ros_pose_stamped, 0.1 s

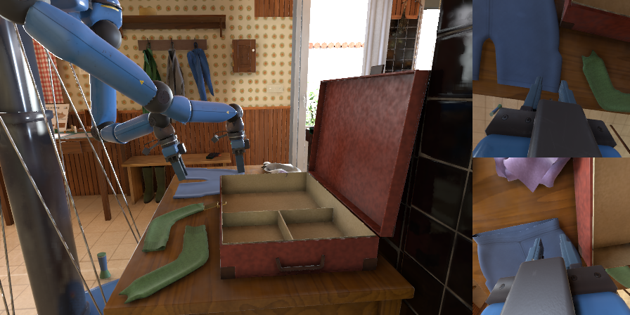R 571 165 86, 11 -1 -99, 0 -100 1, 36. L 346 94 88, 30 0 -95, 0 -100 0, 36. Base. Camera 502 -858 388, 5 97 -24, 100 -6 -2
right_pose: {position: {x: 0.5713, y: 0.1653, z: 0.0855}, orientation: {x: 0.998, y: -0.002, z: 0.055, w: 0.003}}
right_gripper: {position: 0.0358}
left_pose: {position: {x: 0.3460, y: 0.0944, z: 0.0875}, orientation: {x: 0.988, y: 0.002, z: 0.152, w: 0.001}}
left_gripper: {position: 0.0358}
base: {forward: 0.0000, left: 0.0000, turn_left: 0.000}

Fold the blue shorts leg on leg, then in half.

right_pose: {position: {x: 0.5714, y: 0.1653, z: 0.0672}, orientation: {x: 0.998, y: -0.002, z: 0.056, w: 0.003}}
left_pose: {position: {x: 0.3461, y: 0.0945, z: 0.0693}, orientation: {x: 0.988, y: 0.002, z: 0.153, w: 0.002}}
base: {forward: -0.0001, left: -0.0001, turn_left: 0.000}
